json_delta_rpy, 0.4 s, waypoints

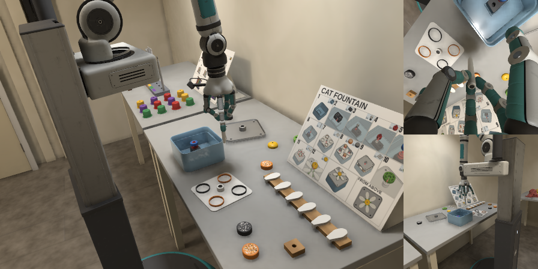R 371 -64 218, 0 -1 -100, 98 -18 0, 8, tips 0 -12 145, 89 -29 145, 8 10 146, -7 9 145, -89 -29 145. Base. Camera -122 -983 686, 36 82 -45, 87 -46 -14

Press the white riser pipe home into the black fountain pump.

{"arm": {"position": {"x": -43.0, "y": 132.9, "z": -12.4}, "rotation": {"roll": 0.4, "pitch": 0.0, "yaw": 0.0}, "grip": 0.00, "thumb": {"thumb_x": 0.0, "thumb_y": 17.8, "thumb_z": -11.8}, "index": {"index_x": -0.1, "index_y": -0.1, "index_z": 0.0}, "middle": {"middle_x": -10.9, "middle_y": -16.7, "middle_z": -12.0}, "ring": {"ring_x": 8.9, "ring_y": -11.6, "ring_z": -8.7}, "little": {"little_x": -0.2, "little_y": 0.0, "little_z": -0.3}}, "base": {"forward": 0.0, "left": 0.1, "turn_left": 0.0}}
